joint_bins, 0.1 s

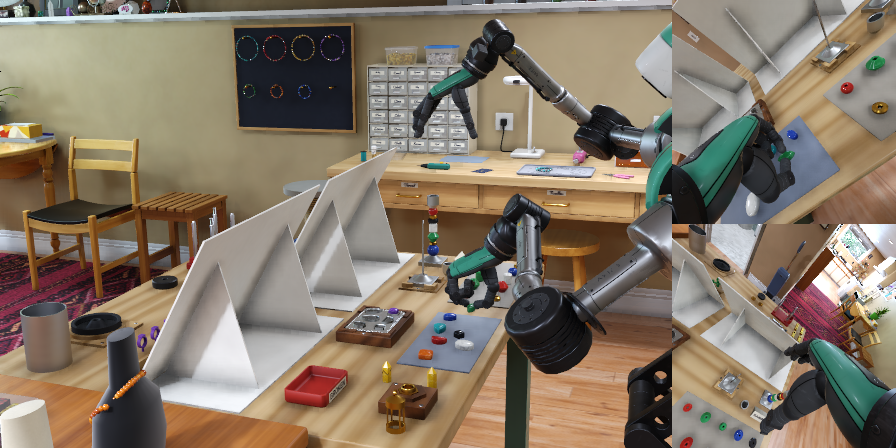R joints 88 55 -44 99 -113 100 -148, 539 -286 326, 0 0 -100, 100 0 0, 96, tips 15 -12 123, 21 106 124, 4 106 125, -13 107 122, -28 104 102. L joints 54 23 -68 118 20 -96 65, 434 -29 34, 1 1 -100, -99 14 0, 2, tips 17 -34 107, 19 -57 108, 7 -44 66, -10 -42 58, -22 -41 53. Torso joints 255. Base. Camera 149 1463 583, 33 -91 -24, -94 -34 -3

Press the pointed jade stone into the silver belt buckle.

128 128 128 128 128 128 128 255 128 128 128 128 128 128 128 128 128 128 128 128 128 128 128 133 133 133 116 145 148 99 0 128 128 128 128 128 128 128 128 128 128 128 128 128 128 128 128 128 128 128
